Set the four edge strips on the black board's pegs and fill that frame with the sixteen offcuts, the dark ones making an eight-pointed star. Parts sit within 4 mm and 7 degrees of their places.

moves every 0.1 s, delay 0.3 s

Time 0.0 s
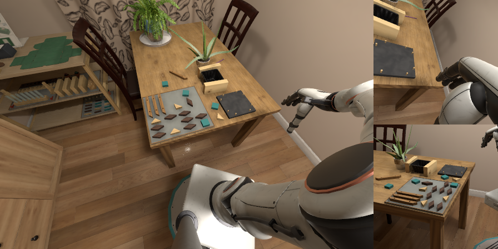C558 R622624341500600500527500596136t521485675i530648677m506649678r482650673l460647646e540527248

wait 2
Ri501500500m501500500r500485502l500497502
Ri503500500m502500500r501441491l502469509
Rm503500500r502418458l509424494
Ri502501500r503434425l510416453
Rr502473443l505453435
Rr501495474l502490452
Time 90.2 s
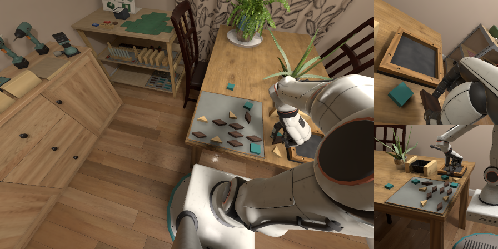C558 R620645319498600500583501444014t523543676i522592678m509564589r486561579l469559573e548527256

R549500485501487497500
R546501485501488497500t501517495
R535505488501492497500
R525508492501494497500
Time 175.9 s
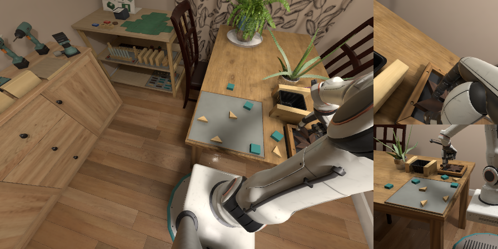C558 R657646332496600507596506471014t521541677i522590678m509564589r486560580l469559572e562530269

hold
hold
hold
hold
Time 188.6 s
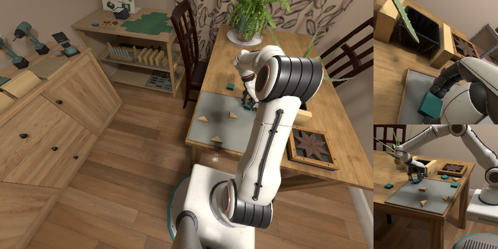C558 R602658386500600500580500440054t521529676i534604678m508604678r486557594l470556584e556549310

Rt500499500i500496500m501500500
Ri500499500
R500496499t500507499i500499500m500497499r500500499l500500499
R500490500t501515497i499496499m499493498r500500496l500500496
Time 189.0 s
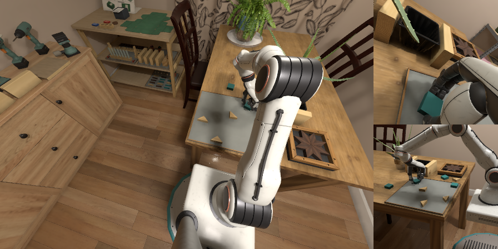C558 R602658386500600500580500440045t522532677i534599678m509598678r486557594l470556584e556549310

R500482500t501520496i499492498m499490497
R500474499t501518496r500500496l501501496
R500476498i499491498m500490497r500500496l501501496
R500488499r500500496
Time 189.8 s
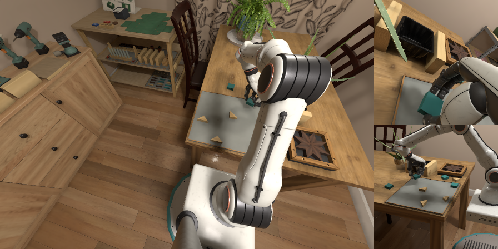C558 R601648386500600500580500440042t522534676i533598678m509597678r486557586l470557577e555546307

R506492485500498500500
R511489474500496500500r499502498l500501498
R516491462500494500500
R521495456500493500500
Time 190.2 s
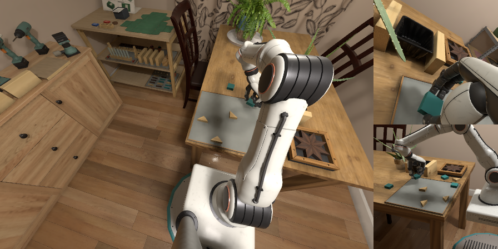C558 R602648385500600500580500440042t522534676i533598678m509597678r486558582l470558574e555546306

R525496454500493500500r500502498
R529497456500493500500
R533497458499493499500
R536498461499493499500
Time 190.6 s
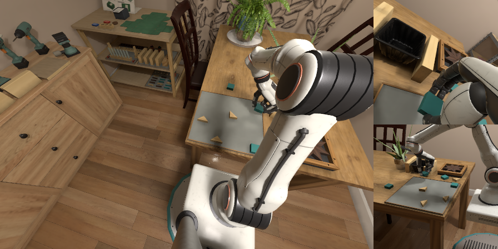C558 R610645368499600500586501448042t522534676i533598678m509597678r486560580l469559572e556537292

R538498464500493499500
R542499466502493500500
R545500469505493501500
R547501473507493502500
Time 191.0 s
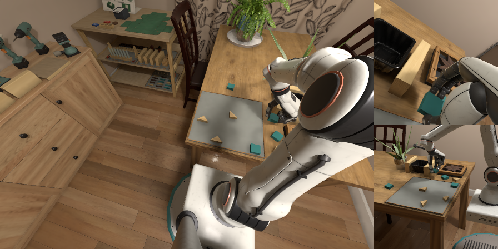C558 R624644351499600501591501458042t522534676i533598678m509597678r486561579l469559572e556531278

R547501477507493501500
R540502482505495500500
R528505488503496500500
R516505494
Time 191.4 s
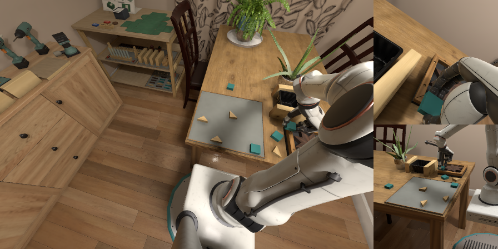C558 R643645339494599508595508470042t522534676i533598678m509597678r486561579l469559572e557529268

R506502499
hold
R500499500
R500500499500500499500
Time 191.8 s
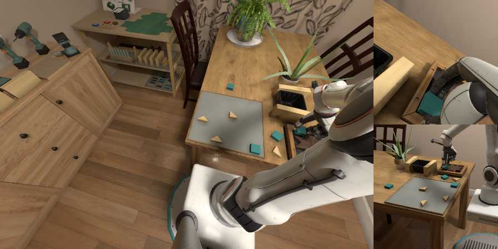C558 R653647334492599512596511475042t522534676i533598678m509597678r486561579l469559572e561529267

hold
R500499500
hold
hold
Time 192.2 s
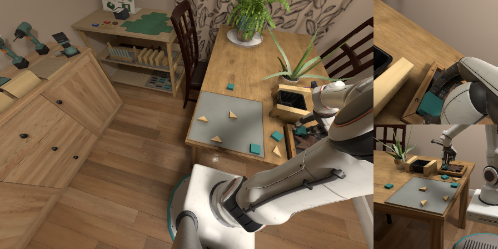C558 R654647334493599512596509475042t522534676i533598678m509597678r486561579l469559572e561529267

R499499501
hold
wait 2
R498503499501500500500
R497506498502500500500
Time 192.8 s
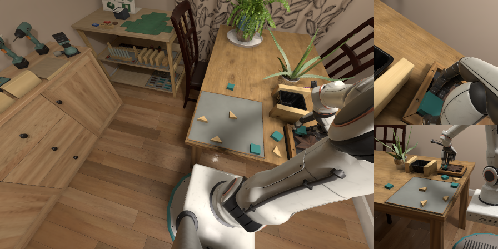C558 R654647335494599512596509475042t522534676i533598678m509597678r486561579l469559572e561529268

R498507499502500500500
R500504499
R500503498
R500501497
R501500497499500499500
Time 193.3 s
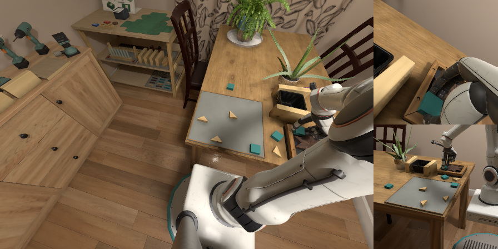C558 R653649335494599514596510475042t522534676i533598678m509597678r486561579l469559572e561529267

R501500497498500499500
R499501500496500498500
R498502502494500496500
R498502503493500495500
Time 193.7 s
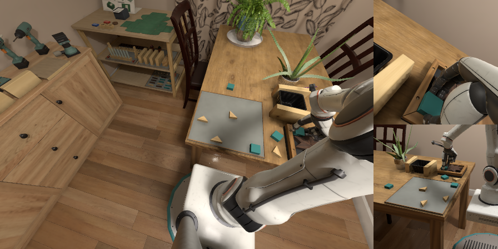C558 R654650334494599513596509475042t522534676i533598678m509597678r486561579l469559572e561529268

R498502503493500496500
R498501503
hold
hold
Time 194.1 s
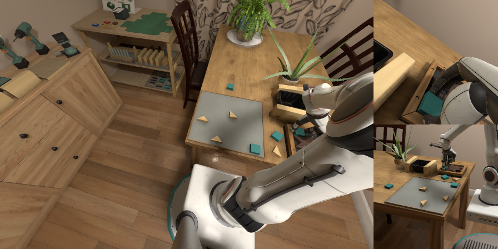C558 R654651334499600506597502474042t522534676i533598678m509597678r486561579l469559572e562530270

Rt500513498i500493499m500493498
Rt500504499i500498499m500498499
Rt500499500i500501500m500501500
Rt500499500m500501500
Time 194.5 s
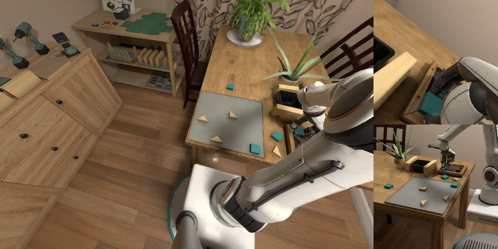C558 R653651334501600502597500475042t521534676i533598678m509597678r486561579l469559572e563530272

Rt500498500i500502500m500501500
Rt500498500i500502500m500502500
Rt500497500i500503500m500503500
hold
Rt500498500i500501500
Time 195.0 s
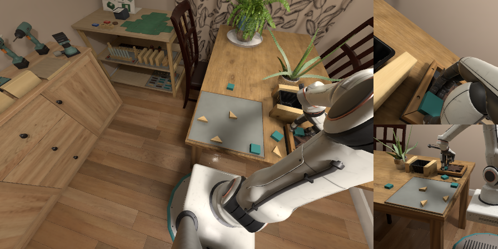C558 R653651335501600502597500475047t521532676i534600678m509600678r486561579l469559572e563530272

Rt500498500m500502500
hold
Rt500499500
Rt501500500m500501501
hold
Rm500500501
R499494499t500501500
R499482499
R488479502500496500500m500501500r500499502l500499502
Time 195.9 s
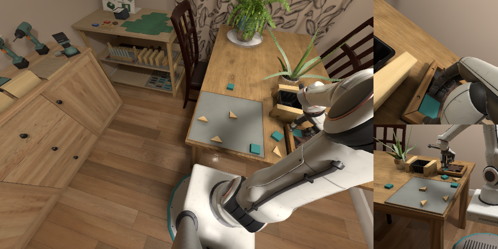C558 R653651335501600502597500475052t522529676i534603678m509603678r486561579l469559572e563530272

R467486506500490500500i500501500r500497509l501497508
R451495508499486500500t499499500i500502500m500502499r500499507l500499506
R446500510499484500500r500499503l500499503
R446502512499483501500m500501500r500500503l500500502
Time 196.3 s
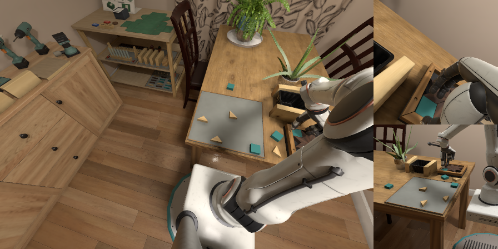C558 R651646335501600502597500477052t522530676i534603678m509603678r486561580l469559572e559529268

R445501516499483502500l501500503
R447500519499483502500r500500503l501501504
R449500523499483502500r500500503l501500502
R451500527500483502500r500500503l500499502
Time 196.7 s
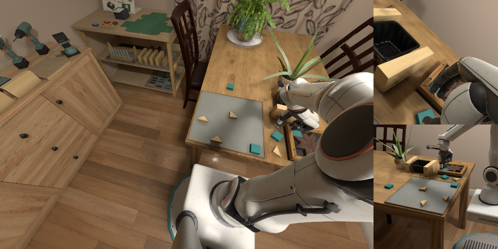C558 R629645340502600501600498500054t521529676i534605678m509605678r486558587l469557579e550527259

R453500533500483502500r500499502
R456500538500483502500r500499502l501499501
R460500543501483502500l501499501
R465499546501483502500
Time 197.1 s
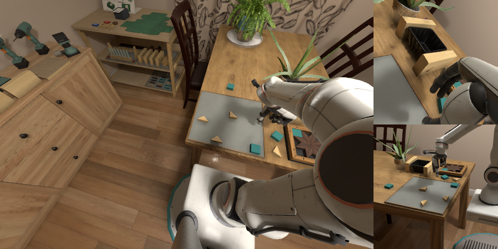C558 R607645349502600499597498524055t521529676i534605678m509605678r486558592l469557583e546527253

R469498549501483502500
R476499550501483502500
R482501553501483502500
R488501556501483501500
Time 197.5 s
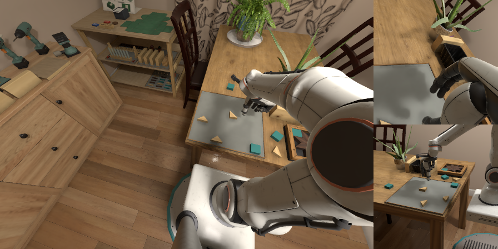C558 R590645367502600499588499548055t521529676i534605678m509605678r486557593l470555584e547527260

R493500555502483501500
R497498556502483501500
R501497556502483501500
R505499555502484501500
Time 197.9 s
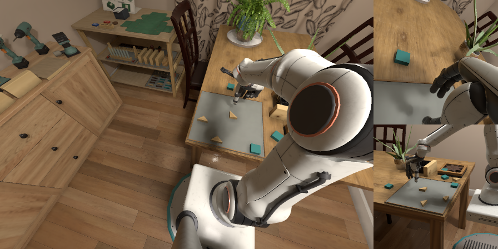C558 R581645390501600498573501568055t521529676i534605678m509605678r486557593l470555584e549530275

R507502554503484501500
R507506545503486500500
R507509533503489500500
R506508520503494500500
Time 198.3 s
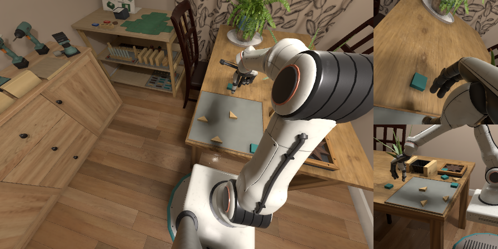C558 R581645414500600498553502585055t521529676i534605678m509605678r486557594l470555584e553536292

R504504508502498500500
hold
hold
hold
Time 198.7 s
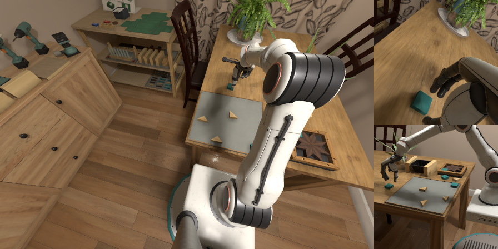C558 R582648428500600498539501592055t521529676i534605678m509605678r486557594l470555584e556544303

hold
hold
R500500498
hold
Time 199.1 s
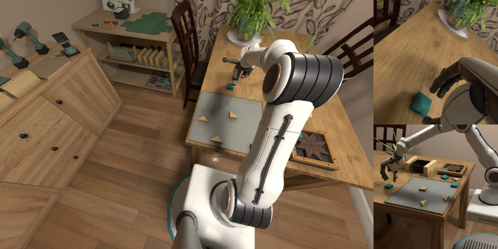C558 R583649430500600500538500592055t521529676i534605678m509605678r486557594l470555584e556544304

hold
hold
R499503505
R497509509
R497516510500499500500
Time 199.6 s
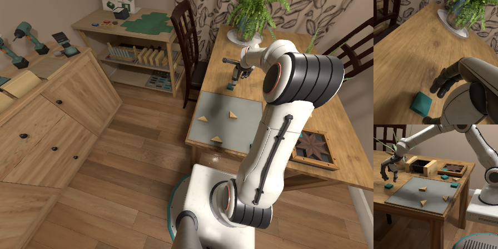C558 R583649429500600500538500592055t521529676i534605678m509605678r486557594l470555584e556544303

R498518507
R499516503
R499513500
R500509499
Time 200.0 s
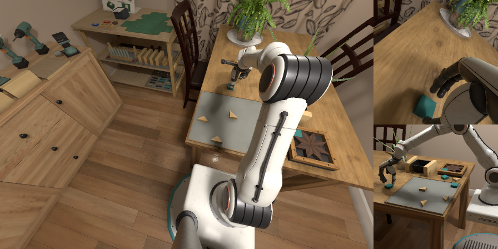C558 R582654433500600499538501593055t521529676i534605678m509605678r486557594l470555584e557547307

R501507499
R501504499
hold
hold
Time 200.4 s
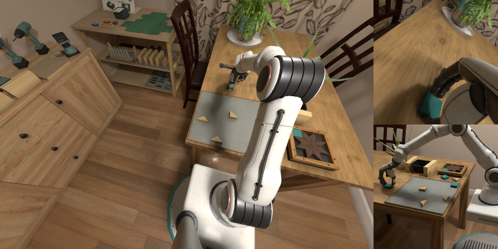C558 R582660434500600500538500593055t521529676i534605678m509605678r486557594l470555584e557549310

Rt500502501i500497500m500497500
Rt500504501i500495500m500495500
Rt500504500i500495500m500495500
Rt500505500i500495500m500495500
Rt500505500i500495500m500495500
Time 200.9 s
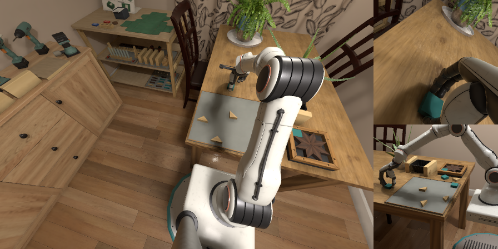C558 R582661434500600500538500593053t521529676i534604678m509604678r486557594l470555584e557549310

Rt500501500i500499500m500499500
Rt501508498i499497499m500497498r500500498l500501499
Rt501515496i499494498m500494497r500500496l501501496
R500498499t502519495i499491498m499492497r500500496
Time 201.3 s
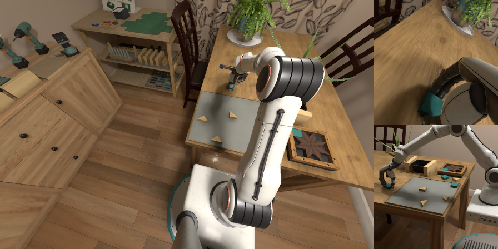C558 R582661434500600500538500593045t521533677i534599678m509599678r486557594l470555584e557549310

R500493499t501518496r500500496l501501496
R501486499t501518496i499490498m499491498r500500496l501501497
R501477499r500501496l501501497
R501473499r500501496l500501497
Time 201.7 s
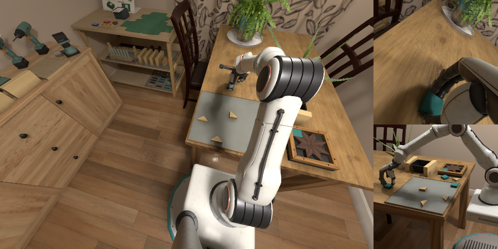C558 R582660434500600500538500593042t521535676i533598678m509598677r486557590l470556581e557549310

R500480499
Rm500491497r499501496l500501497
hold
Rr499501497l500501497
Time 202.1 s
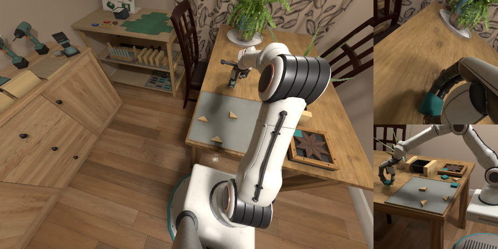C558 R582654434500600500538500593042t521535676i533598678m508598678r486558586l470557577e557547307

hold
Rr500502498
R500498499
hold
